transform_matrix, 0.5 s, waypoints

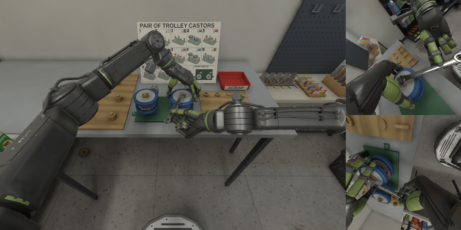R 447 -4 114, 53 85 -2, 1 -3 -100, 0, tips 15 39 124, 25 53 125, 6 53 125, -10 43 56, -22 42 51. L 552 -37 101, 0 -1 -100, 18 98 -1, 96, tips 15 10 123, 21 -104 125, 4 -104 125, -13 -99 121, -28 -99 105. Base. Head 0 48. Camera 102 -2 494, 67 0 -75, 0 -100 0
right matrix: 0.847 0.007 0.531 0.447 -0.531 -0.027 0.847 -0.004 0.020 -1.000 -0.019 0.114; gripper: 0.000; thumb: 0.015 0.039 0.124; index: 0.025 0.053 0.125; middle: 0.006 0.053 0.125; ring: -0.010 0.043 0.056; little: -0.022 0.042 0.051
left matrix: -0.983 0.181 -0.002 0.552 0.181 0.983 -0.010 -0.037 0.000 -0.010 -1.000 0.101; gripper: 0.096; thumb: 0.015 0.010 0.123; index: 0.021 -0.104 0.125; middle: 0.004 -0.104 0.125; ring: -0.013 -0.099 0.121; little: -0.028 -0.099 0.105
base: 0.000 0.000 0.000
head: 0.001 0.839

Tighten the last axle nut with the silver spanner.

right matrix: 0.662 -0.006 0.750 0.462 -0.750 -0.027 0.661 0.025 0.016 -1.000 -0.022 0.114; thumb: 0.016 0.056 0.117; index: 0.022 0.043 0.121; middle: 0.005 0.045 0.121; little: -0.021 0.042 0.051
left matrix: -0.983 0.181 -0.001 0.553 0.181 0.983 -0.012 -0.037 -0.001 -0.011 -1.000 0.101; thumb: 0.015 0.009 0.125; index: 0.021 -0.104 0.126; ring: -0.013 -0.098 0.121; little: -0.028 -0.099 0.106
head: 0.004 0.837
